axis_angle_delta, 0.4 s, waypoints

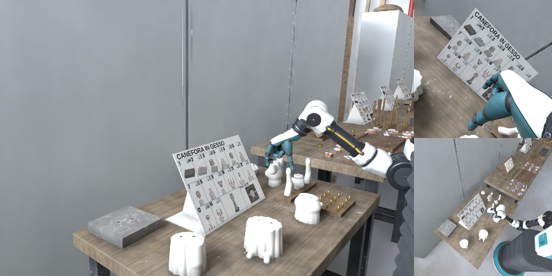R 508 -271 229, 1 0 -100, 98 -18 1, 52, tips 15 -1 126, 15 88 126, 6 43 75, -10 40 66, -21 39 60. Base. Camera 394 890 585, 31 -93 -22, -95 -32 1

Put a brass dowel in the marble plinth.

position: -3.6 -4.9 -3.6; rotation: 0.03 -0.25 -0.97 4.7; gripper: 3.3; thumb: 0.0 1.3 -0.2; index: 0.0 -1.8 0.0; middle: 0.0 0.1 0.0; ring: 0.0 0.0 0.0; little: 0.0 0.0 0.0
